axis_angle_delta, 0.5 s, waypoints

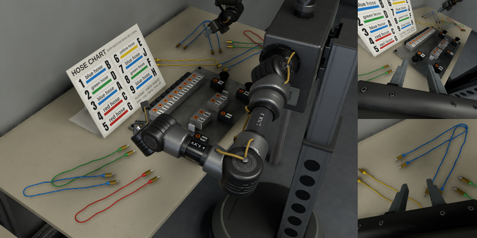R 496 -366 124, 56 -24 -79, -40 -92 0, 40. L 386 436 249, 30 -81 -50, -94 -34 0, 40. Base. Camera -110 1389 1232, 30 -68 -67, -91 -41 1

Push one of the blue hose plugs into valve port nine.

right position: -2.5 0.7 -2.4; rotation: -0.02 -0.25 0.97 33.2
left position: -0.1 -0.1 0.0; rotation: 0.84 -0.09 -0.54 0.2
base: 0.0 0.0 0.0
